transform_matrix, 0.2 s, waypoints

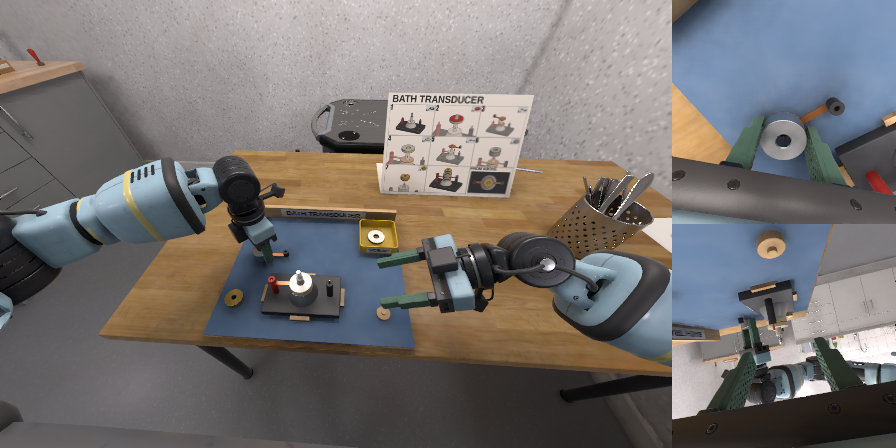R 422 -71 126, 0 91 -42, -100 0 0, 66. L 543 204 31, 0 0 -100, -71 -70 0, 45. Base. Camera 220 5 477, 69 4 -72, 6 -100 0
right matrix: -0.001 -1.000 0.003 0.422 -0.423 0.004 0.906 -0.071 -0.906 0.000 -0.423 0.126; gripper: 0.066
left matrix: 0.705 -0.709 -0.001 0.543 -0.709 -0.705 0.002 0.204 -0.002 0.000 -1.000 0.031; gripper: 0.045
base: 0.000 0.000 0.000

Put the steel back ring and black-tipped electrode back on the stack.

right matrix: -0.002 -1.000 0.003 0.421 -0.421 0.004 0.907 -0.071 -0.907 0.001 -0.422 0.126
left matrix: 0.705 -0.709 -0.002 0.543 -0.709 -0.705 0.001 0.203 -0.002 0.000 -1.000 0.035; gripper: 0.035
